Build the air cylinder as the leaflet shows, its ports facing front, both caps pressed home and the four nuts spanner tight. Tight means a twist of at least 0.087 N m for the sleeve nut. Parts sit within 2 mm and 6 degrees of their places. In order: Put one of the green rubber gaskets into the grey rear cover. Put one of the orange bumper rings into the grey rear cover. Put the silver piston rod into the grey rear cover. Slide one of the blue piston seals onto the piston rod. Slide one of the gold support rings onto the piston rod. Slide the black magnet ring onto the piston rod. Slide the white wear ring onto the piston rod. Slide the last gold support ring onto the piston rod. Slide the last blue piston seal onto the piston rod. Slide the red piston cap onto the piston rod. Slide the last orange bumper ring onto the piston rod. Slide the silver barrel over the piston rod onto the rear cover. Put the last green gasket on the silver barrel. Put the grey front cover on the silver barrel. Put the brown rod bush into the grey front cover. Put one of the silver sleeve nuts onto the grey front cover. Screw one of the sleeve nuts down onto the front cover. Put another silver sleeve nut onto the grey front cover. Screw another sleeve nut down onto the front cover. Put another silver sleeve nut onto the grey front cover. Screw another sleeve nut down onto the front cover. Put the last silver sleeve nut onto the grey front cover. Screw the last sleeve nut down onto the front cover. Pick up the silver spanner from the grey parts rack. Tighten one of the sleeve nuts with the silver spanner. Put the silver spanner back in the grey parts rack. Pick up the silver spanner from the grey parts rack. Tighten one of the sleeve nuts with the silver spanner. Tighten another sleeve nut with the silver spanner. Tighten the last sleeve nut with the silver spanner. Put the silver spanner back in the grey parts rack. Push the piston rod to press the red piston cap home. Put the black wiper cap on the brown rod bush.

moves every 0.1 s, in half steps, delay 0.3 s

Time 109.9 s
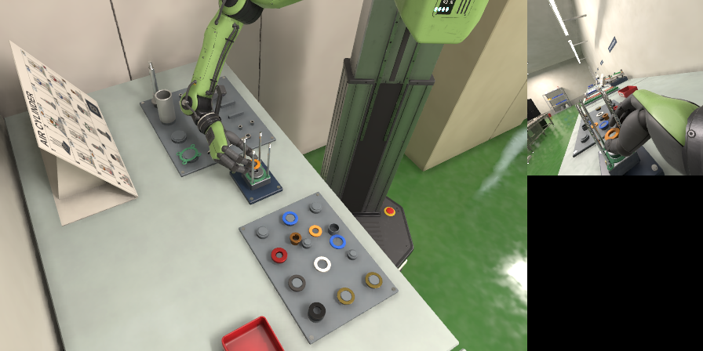C551 R497705423584545471479478405024t515526625i524563625m506567626r490540564e489636493

hold
R503500500
hold
hold
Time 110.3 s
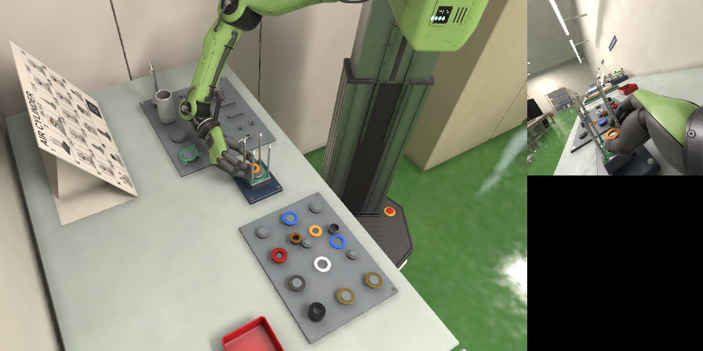C551 R496708423585545472480478404024t515526625i524563625m506567626r490540564e488639493

R501500501
R504500501
R506500500500498500500
R507500498501498501500
R507500498
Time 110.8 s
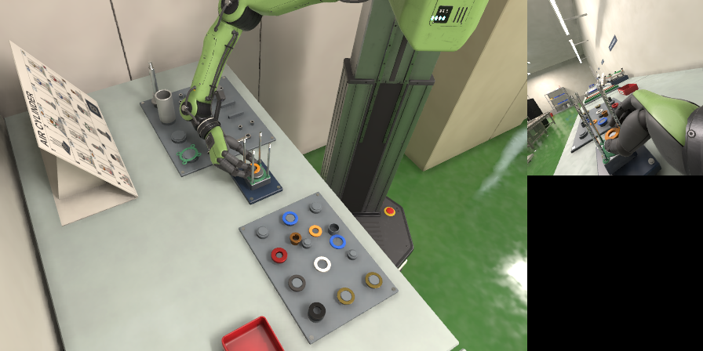C551 R497708423585545472480479404024t515526625i524563625m506567626r490540564e489639493

hold
R503500500
R503500500
hold
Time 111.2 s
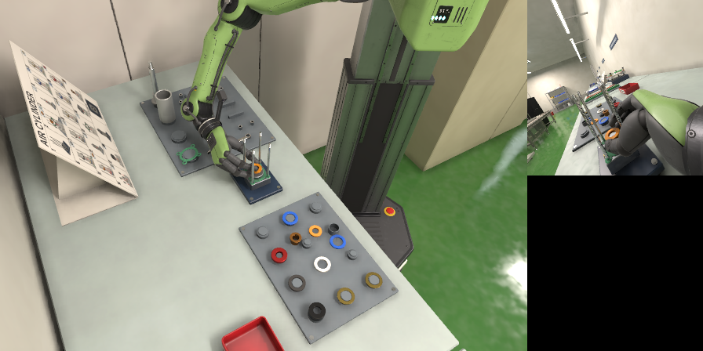C551 R498708423585546473481479404024t515526625i524563625m506567626r490540564e488638493

hold
R501502501
R501504501
R503508500m500498499
hold
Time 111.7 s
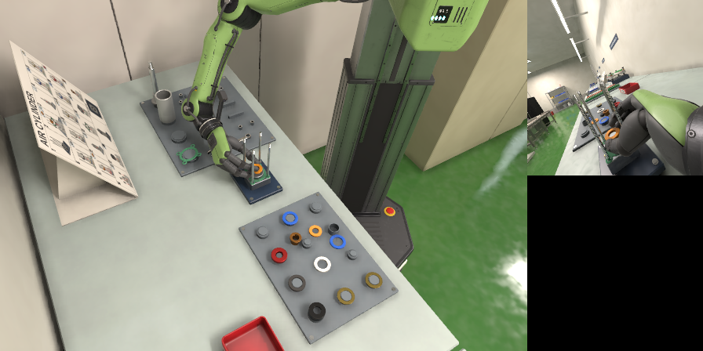C551 R498708423585546474481479404024t515526625i524563625m506567626r490540564e488638493

hold
R501498501
hold
hold
